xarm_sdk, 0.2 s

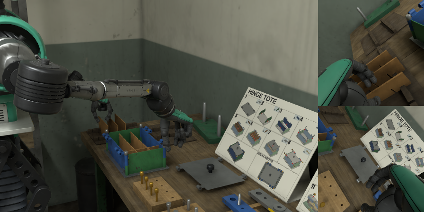R 435 -329 203, 0 0 -100, 90 43 0, 31, tips 15 24 124, 24 70 125, 6 70 125, -10 40 66, -22 39 60. L 402 320 80, 5 0 -100, -100 0 -5, 26, tips 15 -26 124, 24 -67 126, 7 -67 125, -10 -40 66, -22 -39 60. Base. Camera -39 -1276 664, 39 87 -31, 91 -41 0
right.set_servo_cartesian([435.4, -328.9, 202.7, -179.8, 0.1, 115.3])
right.set_gripper_position(275)
right.move_thumb(14.7, 24.0, 123.8)
right.move_index(23.6, 70.1, 125.2)
right.move_middle(6.4, 70.0, 125.2)
right.move_ring(-10.1, 40.0, 66.1)
right.move_little(-21.8, 39.0, 59.7)
left.set_servo_cartesian([402.4, 319.6, 80.4, -177.1, -0.1, -89.9])
left.set_gripper_position(228)
left.move_thumb(14.8, -26.5, 124.2)
left.move_index(24.2, -67.4, 125.8)
left.move_middle(6.7, -67.1, 125.3)
left.move_ring(-10.0, -40.1, 66.1)
left.move_little(-21.6, -39.1, 59.5)
base.move(0.0, 0.0, 0.0)

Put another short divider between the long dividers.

right.set_servo_cartesian([435.8, -328.8, 202.6, -179.8, 0.1, 115.3])
right.set_gripper_position(277)
right.move_thumb(14.8, 23.8, 123.9)
right.move_middle(6.4, 70.3, 125.2)
right.move_ring(-10.2, 40.3, 66.1)
right.move_little(-21.5, 39.0, 59.8)
left.set_servo_cartesian([404.0, 319.7, 64.1, -177.0, 0.0, -89.9])
left.set_gripper_position(195)
left.move_thumb(14.8, -29.4, 124.2)
left.move_index(24.2, -63.4, 125.8)
left.move_middle(6.7, -64.0, 125.3)
left.move_ring(-10.0, -40.1, 66.2)
left.move_little(-21.4, -39.1, 59.5)
base.move(0.0, 0.2, 0.0)
